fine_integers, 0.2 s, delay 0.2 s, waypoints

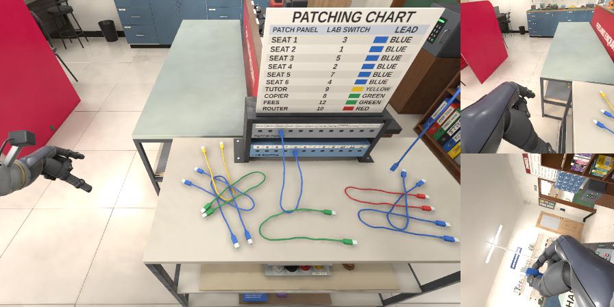R 537 -474 1479, 70 56 44, 63 -78 -2, 2, tips 17 34 124, 16 58 126, 7 45 63, -10 43 56, -22 41 51. L 456 367 1061, 28 -45 -85, -85 -53 0, 72, tips 15 12 123, 15 -106 124, 6 -44 74, -10 -40 66, -21 -39 60. Base. Head 0 47. Camera 112 -1 1495, 68 0 -73, 0 -100 0
53709,-47434,147884,-13420,-4513,-21269,237,1685,3389,12421,1582,5754,12552,655,4499,6299,-994,4297,5579,-2165,4136,5081,45632,36733,106119,24384,-13512,7010,7187,1513,1229,12299,1543,-10553,12378,608,-4362,7415,-1010,-4023,6650,-2133,-3919,6003,0,0,0,-6,8203

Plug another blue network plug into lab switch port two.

53910,-46634,147884,-13399,-4515,-21278,0,1833,4683,12020,1820,4433,12051,650,4503,6294,-1007,4325,5558,-2094,4052,5152,45647,36754,106096,24373,-13500,7009,7172,1501,1196,12309,1535,-10564,12395,593,-4330,7494,-1023,-3927,6763,-2108,-3923,6007,28,2,8,-35,8187
